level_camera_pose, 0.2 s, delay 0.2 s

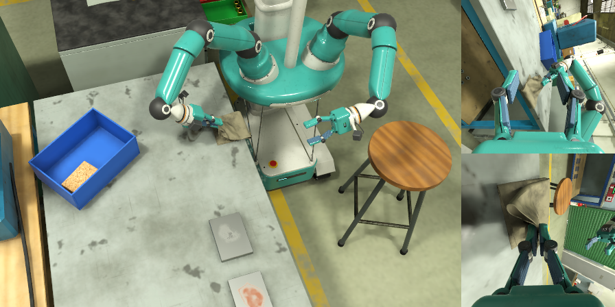R -34 1303 999, 75 62 23, 59 -79 18, 3. L 265 1222 899, -93 17 -33, -27 -92 28, 60. Camera 2222, 1 83 56, 100 -1 0
R492826500575562523559421518003 L566806475407517467473408528060

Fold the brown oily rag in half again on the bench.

R490830500578558524555419517005
